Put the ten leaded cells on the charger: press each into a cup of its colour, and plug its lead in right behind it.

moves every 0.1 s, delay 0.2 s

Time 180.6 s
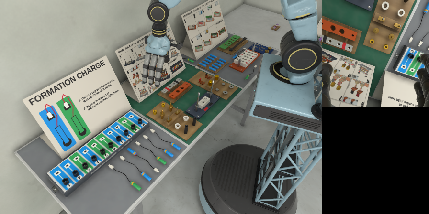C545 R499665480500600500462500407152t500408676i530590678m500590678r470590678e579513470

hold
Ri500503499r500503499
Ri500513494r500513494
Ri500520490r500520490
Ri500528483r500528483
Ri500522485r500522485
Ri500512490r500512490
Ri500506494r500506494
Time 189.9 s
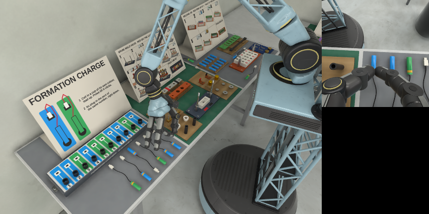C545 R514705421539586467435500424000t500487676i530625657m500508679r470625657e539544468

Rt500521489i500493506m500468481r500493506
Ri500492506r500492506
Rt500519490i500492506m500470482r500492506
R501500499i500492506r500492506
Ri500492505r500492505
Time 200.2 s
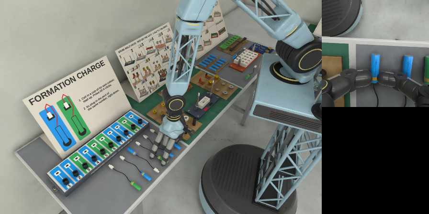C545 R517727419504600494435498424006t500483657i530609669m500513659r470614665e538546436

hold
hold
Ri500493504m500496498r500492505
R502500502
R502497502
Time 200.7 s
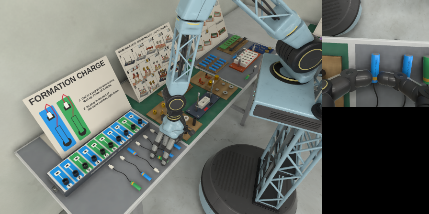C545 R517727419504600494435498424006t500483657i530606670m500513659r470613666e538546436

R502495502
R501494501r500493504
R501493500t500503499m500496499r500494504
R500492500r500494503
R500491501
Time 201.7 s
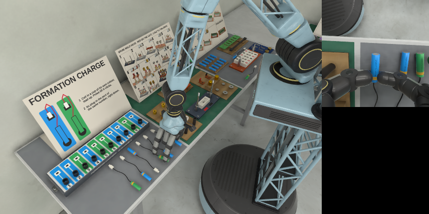C545 R517720420505600495435500424006t500483658i530600673m500513660r470600673e543540436

R500496500
R500498500
hold
hold
hold
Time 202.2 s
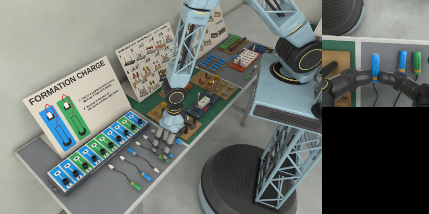C545 R517718420505600495435500424006t500483658i530600673m500513660r470600673e545538436

R499494500501500501500
R497486499
R494477496502500502500
R490472494502500503500
R486471489502500503500e525483483
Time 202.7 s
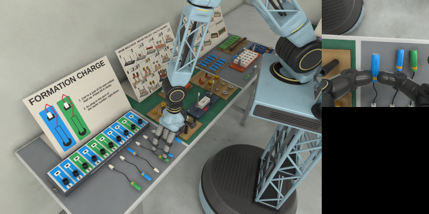C545 R516713419504600497435500424006t500483658i530600674m500513660r470600673e549534434

R483474487502500502500e521488483
R479478483502500501500e513493486
R474482481e507498488
R472486478e501502488
R471488477
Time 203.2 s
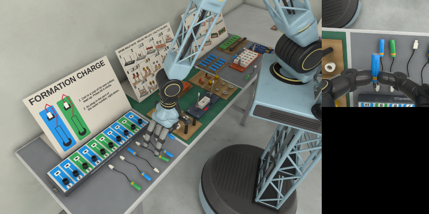C545 R506699411500600500435500424006t500483658i530600674m500513660r470600673e558528427

R471489476
R472489476
R473488476
R472488476
R471489477
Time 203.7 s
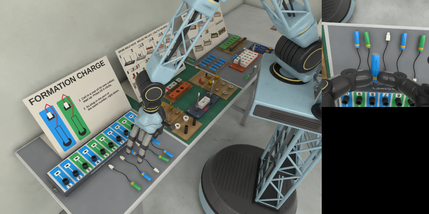C545 R490693399501600500435501424006t500483658i530600674m500513660r470600673e556532421

R471490476
R472492475
R472493475
R471495475
R470496474
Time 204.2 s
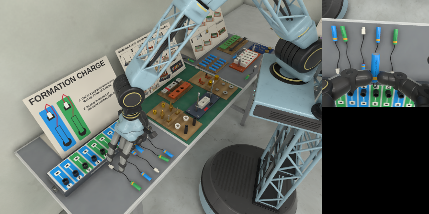C545 R475688386501600500435501424006t500483658i530600674m500513660r470600673e551538416

R472498474
R472499474
R472500474e489522484
R472501474
R472501474
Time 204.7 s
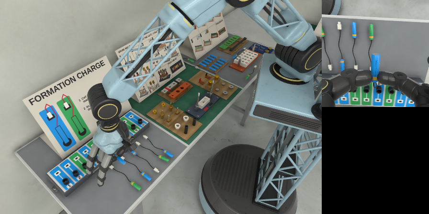C545 R459687372501600500435501424006t500483658i530600674m500513660r470600673e544549409

R473500475
R478499480
R486499486
R493499494
R498500499
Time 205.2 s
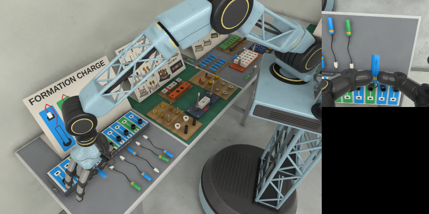C545 R447687360501600500435501424006t500483658i530600674m500513660r470600673e538562403

hold
hold
hold
hold
hold
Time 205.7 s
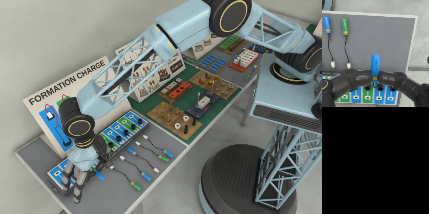C545 R446687360500600500435500424006t500483658i530600674m500513660r470600673e538562403

R498504498
R495510495
R491518491
R490524488
R492526487
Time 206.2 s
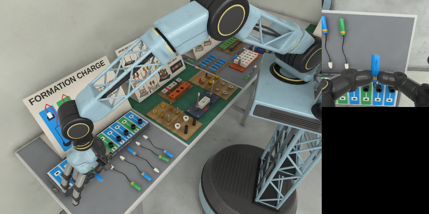C545 R444691358501600500435500424006t500483658i530600674m500513660r470600673e536567402

R497525487
R503525487
R507526487
R510526487
R513525488
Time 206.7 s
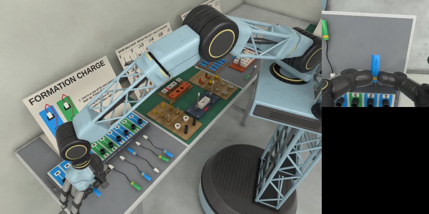C545 R443705351501600500435501424006t500483658i530600674m500513660r470600673e532579397

R513523489
R512522490
R510522491
R508520492
R506514495
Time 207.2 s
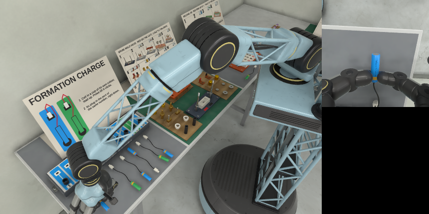C545 R450719344501600500435501424006t500483658i530600674m500513660r470600673e533585392

R504509497
R503504499
hold
hold
hold
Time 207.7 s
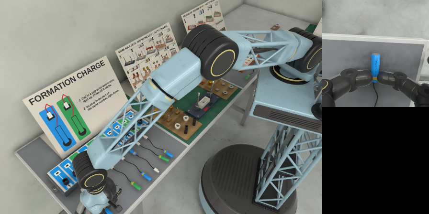C545 R451723343500600500435500424006t500483658i530600674m500513660r470600673e533587390

hold
Rt500504499i500504498m500495498r500504498
hold
Ri500504498r500504498
Rt500503498i500504498r500504498
Ri500504498m500495497r500504498
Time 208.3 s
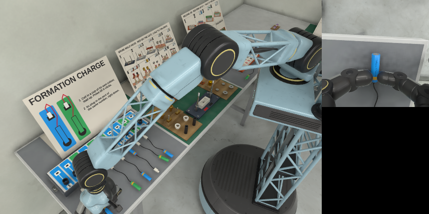C545 R451723343500600500435500424006t500484658i530604672m500513660r470603672e533587390

Ri500504498r500504498
Ri500504497r500504498
Ri500504497r500504497
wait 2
R500501500
R500503500
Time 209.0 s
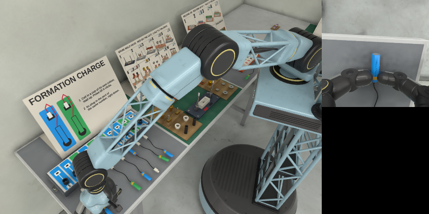C545 R451723343500600500435500424006t500484658i530611668m500513660r470610668e533587390

R500505500499500499500
R501505500
R500506501499500499500
R501506500499500499500
R501505501499500499500
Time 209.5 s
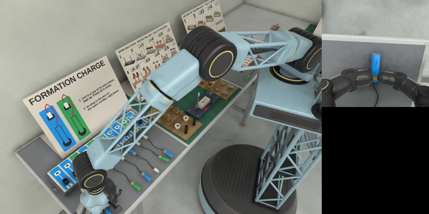C545 R452725343501600499435500424006t500484658i530611667m500513660r470611667e532589391

R501504500499500499500
hold
hold
hold
Rt500502499i500502499m500498499r500502499
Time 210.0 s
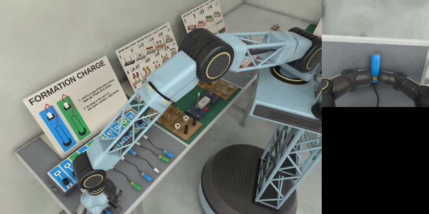C545 R451727343503600498435500424006t500483658i530611667m500513660r470611667e531590392

Rt500501500i500501500m500499500r500501500
Rt500499500i500499500m500501500r500499500
Ri500498501r500498501
Rt500498500m500502500
Rt500498500m500502500
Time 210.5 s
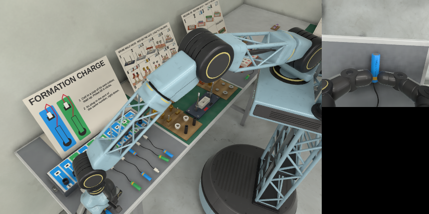C545 R452727343503600498435500424007t500483658i530611667m500513660r470610667e531591392

Rt500494500i500501499m500506500r500501499
Rt500491500i500507495m500507500r500508495
Rt500494500i500510493r500511493
Rt500498500i500509493r500511493
Ri500507494r500506495
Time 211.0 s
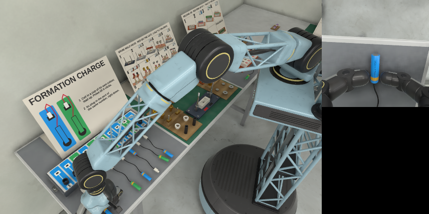C545 R452727343503600498435500424021t500476658i530616663m500520660r470617663e531591392

Ri500505496r500503497
Rr500503497
hold
hold
R500497501r500505496
R500494501
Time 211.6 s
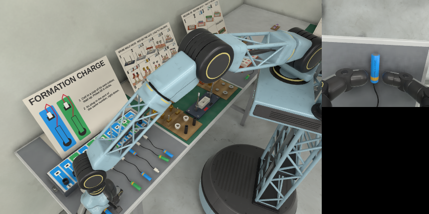C545 R452727343503600498435500424022t500476658i530625657m500521660r470621660e531591392

R500489502501500501500r500503497
R500486502
R500484502501500502500
R499485502
R500488502501499501500
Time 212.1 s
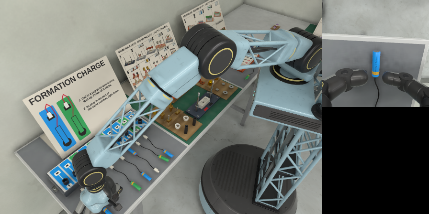C545 R451722344501600499435500424022t500476658i530624657m500521660r470625657e533586392

R500493502501501500500
R500496501501512500500e506498492
R500499500500524500500e507501489
R501500499500535500500
R500500501500542500500
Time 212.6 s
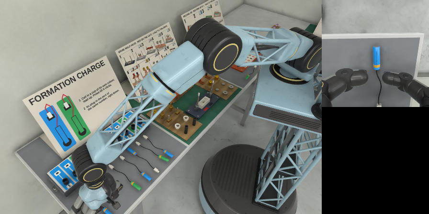C545 R451718344500600500423500436022t500476658i530624657m500521660r470625657e535583389

R500499501500546500500
R501500500500546500500
R500500500500546500500
R500499500500546500500
R500499500501546500500
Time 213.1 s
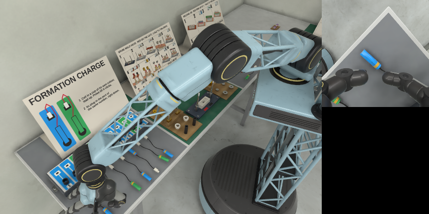C545 R451718344500600500401500514022t500476658i530624657m500521660r470625657e539585383

R501500500501546500500
R501501500500547501500
R500500501500547501500e511506484
R500499500500546500500
R500500499500545500500
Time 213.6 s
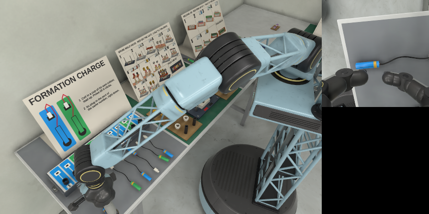C545 R452718344500600500448500585022t500476658i530624657m500521660r470625657e545587375

R500501500500545500500
R500500501500544500500
R500499500500544500500
R500499501501542500500
R500500500501536500500e508509489
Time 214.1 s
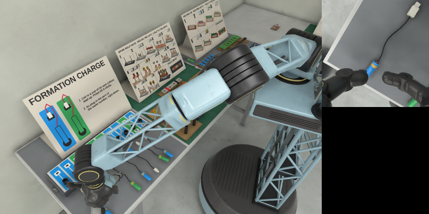C545 R451718344500600500529500596022t500476658i530624657m500521660r470625657e548591370

R500501500500527500500e506507492
R500502500500514500500
R500505501
R501508500
R501511501
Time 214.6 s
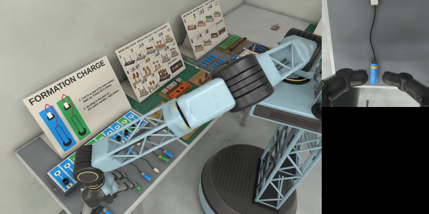C545 R451719344500600500565500576022t500476658i530624657m500521660r470625657e550594366

R501511501
R500511501
R500508500
R499505500
hold
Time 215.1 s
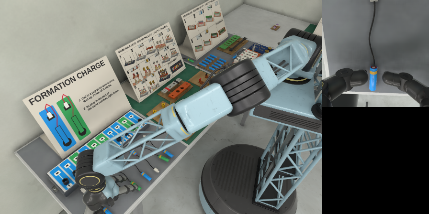C545 R452725344501600500564499576022t500476658i530624657m500521660r470625657e549598366

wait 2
R501500500
R500502500
R500503500
R500505500
R500504500
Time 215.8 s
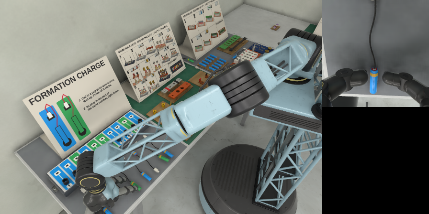C545 R451726344500600500564500576022t500476658i530624657m500521660r470625657e549599366

hold
R499500500
R500500500
hold
hold
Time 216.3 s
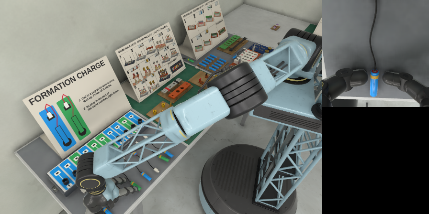C545 R451727344500600500564500576022t500476658i530624657m500521660r470625657e548600366

Rt500502500m500499500
Rt500505500m500495500
hold
Rt500504500m500495500
Rt500503500m500495500
Rt500503500m500495500
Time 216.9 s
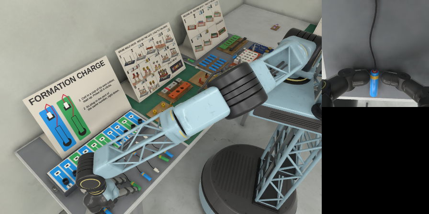C545 R451727344500600500564500576013t500480658i530624657m500517660r470625657e548600366

Rt500504500m500495500
Rt500499500m500499500
Rt500501498i500498502m500497498r500497503
Ri500494505m500496497r500493506
Rt500502498i500493506r500493506
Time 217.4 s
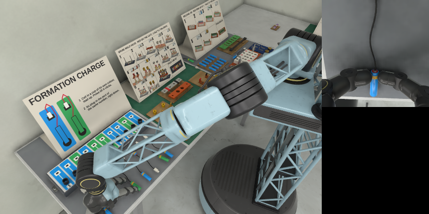C545 R451727344500600500564500576009t500482658i530624657m500513660r470625657e548600366

Rt500503499i500492506m500495498r500492506
Ri500492506r500492506
Ri500492506r500492506
Ri500492505r500492505
Rt500503499i500492505r500492505
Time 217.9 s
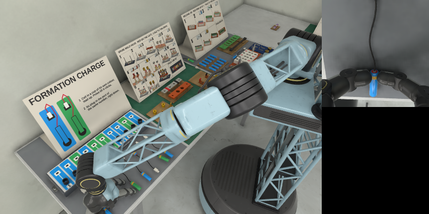C545 R451727344501600500564499576007t500482658i530615665m500512660r470614665e548600366

R500500500i500493505r500492505
R500499500i500492505r500492505
R499496500
R499493500i500495503r500492505
R501490501499500501500i500495503r500493504
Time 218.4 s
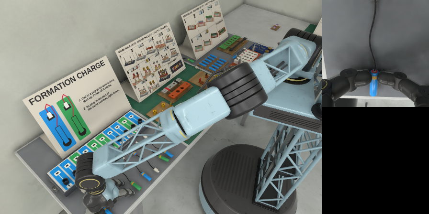C545 R451726344501600501564499576007t500482658i530607670m500512660r470607670e548600366

R502487502
R504483504
R505479507
R506477508
R505476507
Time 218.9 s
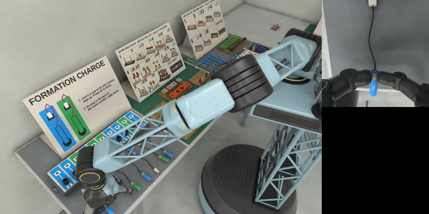C545 R452719346500600500564500576007t500482658i530603673m500512660r470600674e551592367

R504481506
R503487504
hold
R500498501
hold
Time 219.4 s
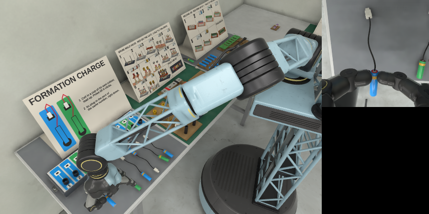C545 R454710348500600500564500577007t500482658i530603673m500512660r470600674e554584367

hold
hold
hold
R500496502498500502500
R499491504496500505500e509483501
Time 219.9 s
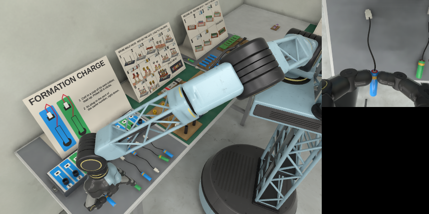C545 R454710348500600500564500576007t500482658i530603673m500512660r470600674e553584367

R499483509494500509500
R498479513492500513500
R498476516491500515500
R500476518492499515500
R500476520493499516500
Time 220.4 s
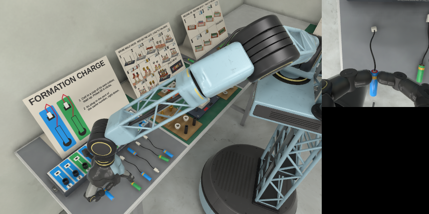C545 R453702353482598488562521575007t500482658i530602673m500512660r470600674e559567372

R500477522495499516500
R500480526499498516500
R500484530503498515500e499468538
R502490533508499513500e502478526
R503494534511500512500e505486512
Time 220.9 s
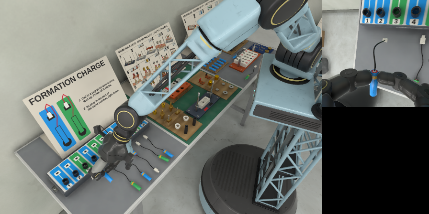C545 R452691366455588482550541576007t500483658i530602673m500512660r470600674e560545391

R504497532514501510500e509493498
R505499536516502510500e513498487
R508499537518502511500e516501481
R508498535518502511500e517505476
R508499531516503510500e516509473
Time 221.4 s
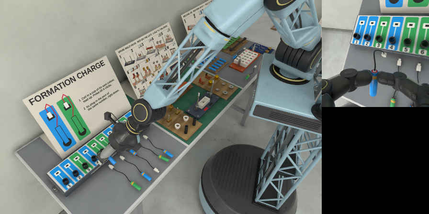C545 R454689383440580502544531584006t500483658i530602673m500512660r470600674e564541393

R507500530515504509500
R508500529515505509500
R509500529515505509500
R510502529515506509500
R510503528515507509500
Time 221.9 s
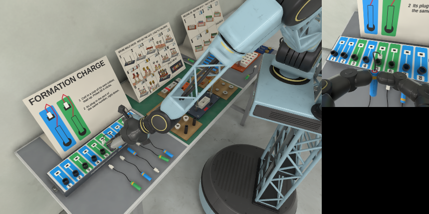C545 R458688400429565527546515588006t500483658i530602673m500512660r470600674e570546381

R511504526515509508500e509529467
R510503526514509508500e507531469
R509503525513510508500e503531473
R508503524512511508500e499531477
R508504523512512507500e496532480
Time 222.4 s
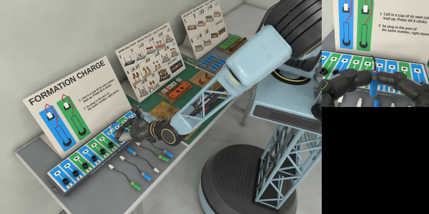C545 R464689415427545552558500582006t500483658i530602673m500512660r470600674e573559367

R508506522511512507500
R507506522510513507500
R507506522510514507500
R507506521509514506500
R507506520508514506500
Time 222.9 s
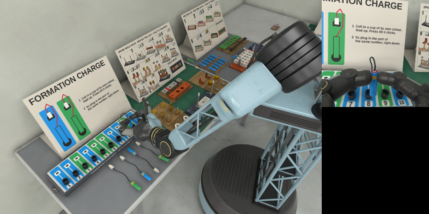C545 R469691428438524574575494565006t500483658i530602673m500512660r470600674e569575360

R507506520508515506500
R508508520507516506500
R508509518506516505500e482530502
R507508518505516505500
R507507517505516505500
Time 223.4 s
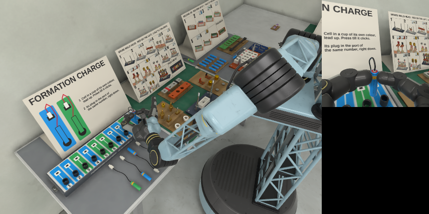C545 R474694439459508591591495541006t500483658i530602673m500512660r470600674e560590360

R507507516504516505500
R507505512503513504500
R505504508502509502500
R503502505
hold
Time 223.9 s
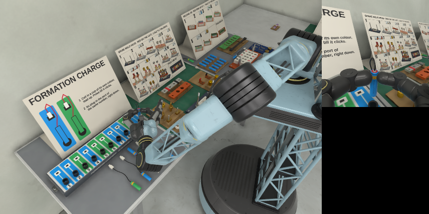C545 R478697446482500598598499518006t500483658i530602673m500512660r470600674e551600364

hold
hold
hold
hold
hold
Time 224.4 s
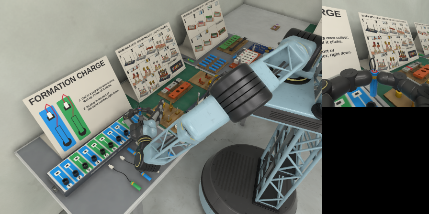C545 R478698446483500599599499517006t500483658i530602673m500512660r470600674e550600365

hold
hold
hold
R500501500
R500504500
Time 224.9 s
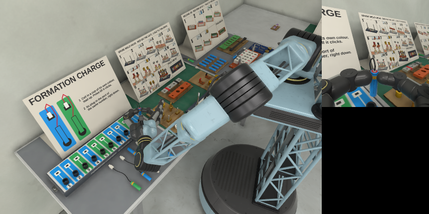C545 R478697446483500599599499517006t500483658i530602673m500512660r470600674e550600365

R500508501500500501500
R500510501
R500509501
R500508500
R500507500
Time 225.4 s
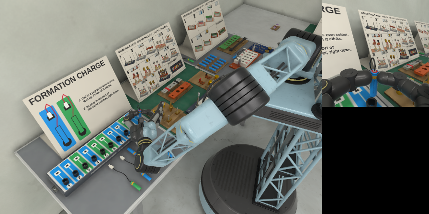C545 R478701447483499599599500517006t500483658i530602673m500512660r470600674e549604365

R500506500
R500504500
R500502501
hold
hold
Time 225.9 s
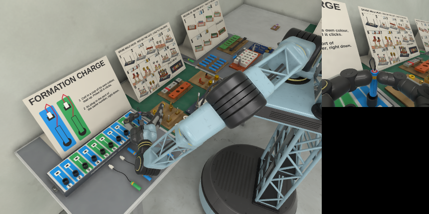C545 R478704446483499599599500517006t500483658i530602673m500512660r470600674e549606365

hold
R500500500
R499501500
R499502500
R499502500e502503498
R500502500
R500503500
